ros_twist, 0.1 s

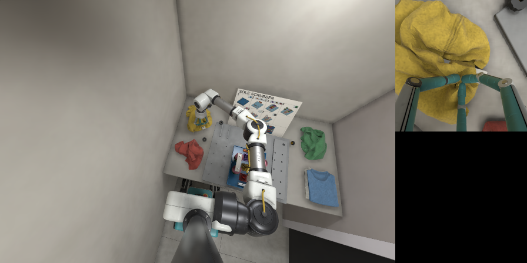R 588 76 819, 0 0 -100, -94 -33 0, 4, tips 0 -9 200, 5 4 198, -7 5 199. Base. Camera 50 6 1901, 40 7 -92, 16 -99 0

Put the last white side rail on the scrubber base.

twist: {linear: {x: -0.010, y: 0.020, z: -0.003}, angular: {x: 0.00, y: 0.00, z: -0.40}}
gripper: {position: 0.000}
thumb: {thumb_x: 0.000, thumb_y: 0.000, thumb_z: 0.000}
index: {index_x: 0.000, index_y: 0.000, index_z: 0.000}
middle: {middle_x: 0.000, middle_y: 0.000, middle_z: 0.000}
cmd_vel: {linear: {x: 0.000, y: 0.000}, angular: {z: 0.00}}
